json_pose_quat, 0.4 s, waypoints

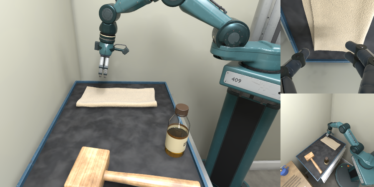R 392 -498 1009, 8 -14 -99, 70 72 -4, 55, tips 0 -35 122, 10 34 123, -10 34 123. Camera 838 87 1316, -66 -56 -50, -66 75 4
{"arm": {"position": [0.392, -0.498, 1.009], "rotation": [0.066, 0.373, 0.924, -0.050], "gripper": 0.055, "thumb": [0.000, -0.035, 0.122], "index": [0.010, 0.034, 0.123], "middle": [-0.010, 0.034, 0.123]}}

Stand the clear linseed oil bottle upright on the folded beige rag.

{"arm": {"position": [0.414, -0.359, 1.061], "rotation": [0.018, 0.337, 0.941, -0.017]}}
